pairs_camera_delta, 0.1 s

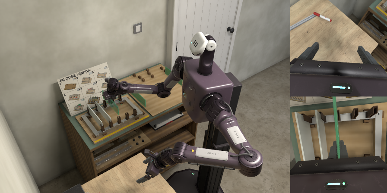R -255 32 1965, -19 55 81, 82 -37 44, 6. L -13 380 1373, -60 50 62, 26 -61 74, 110. Base. Camera 1425, -2 -78 -63

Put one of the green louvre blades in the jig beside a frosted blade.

R: position x=+1 y=+8 z=+7 grip=-6 | L: position x=+0 y=+0 z=+0 | base forward=+0 left=+0 turn_left=+0.0
